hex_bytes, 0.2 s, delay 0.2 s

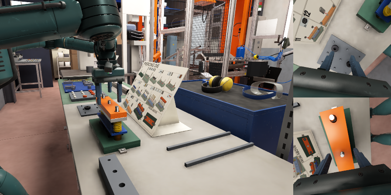R -139 194 690, 1 100 0, -90 1 -44, 67. L -215 219 958, 0 100 0, -71 0 -70, 48. Base. Camera 337, 0 25 97, 100 -1 0

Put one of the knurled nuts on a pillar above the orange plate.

9D07127658008008006447E67D88F37F37FF7E1908800800800
